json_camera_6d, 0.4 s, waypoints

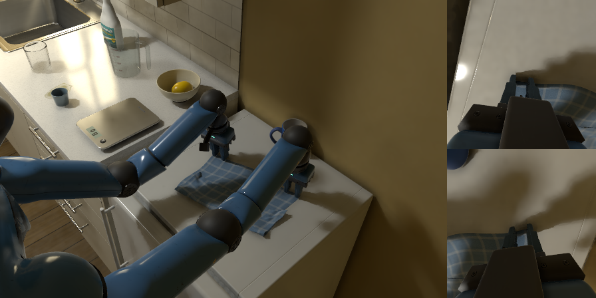R 202 118 1212, 8 63 77, 83 39 -40, 24. L -10 14 1318, 8 63 77, 83 39 -40, 24. Camera 922, 2 -73 -68
{"right": {"position": [0.202, 0.118, 1.212], "rotation": [0.552, -0.674, 0.490, 0.830, 0.389, -0.400], "gripper": 0.024}, "left": {"position": [-0.010, 0.014, 1.318], "rotation": [0.550, -0.675, 0.492, 0.831, 0.386, -0.400], "gripper": 0.024}}

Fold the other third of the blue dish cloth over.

{"right": {"position": [0.202, 0.121, 1.215], "rotation": [0.552, -0.674, 0.490, 0.830, 0.389, -0.400], "gripper": 0.024}, "left": {"position": [-0.010, 0.018, 1.322], "rotation": [0.550, -0.675, 0.492, 0.831, 0.386, -0.400], "gripper": 0.024}}
